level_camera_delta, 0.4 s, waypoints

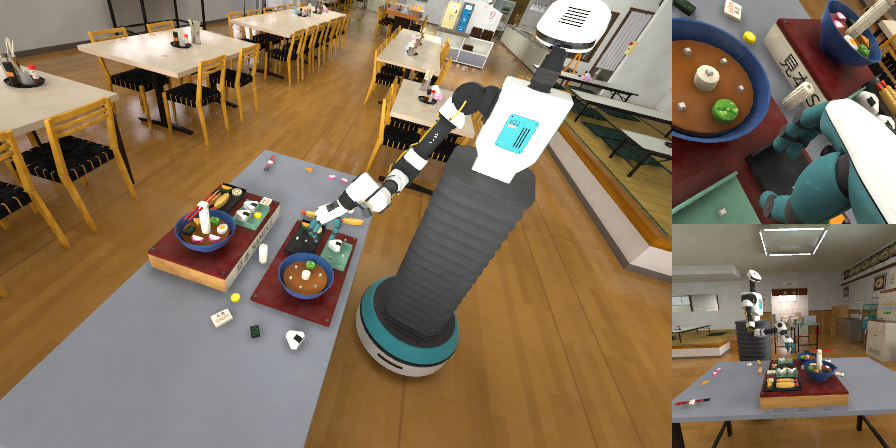R 84 715 778, 0 100 -2, -97 0 -26, 41, tips 15 19 124, 24 75 125, 6 75 125, -10 41 66, -22 39 60. Base. Camera 1602, 11 64 76, 99 -17 0

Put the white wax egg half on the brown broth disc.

R559524649501552500507t500496500i500503500m500504500r500500500l500500500 B500500500
